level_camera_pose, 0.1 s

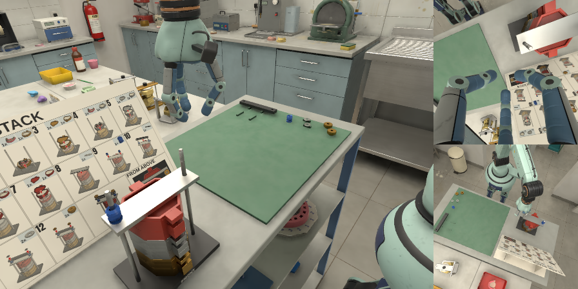R -56 203 445, 0 100 -1, -100 0 3, 34, tips 0 -25 146, 21 12 146, -22 12 147. Base. Camera 476, -3 53 84, 100 5 0
R486551361500600499400500503034t500500500i500500500m500500500 B500500500

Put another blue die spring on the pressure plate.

R493554371500600500401500512034
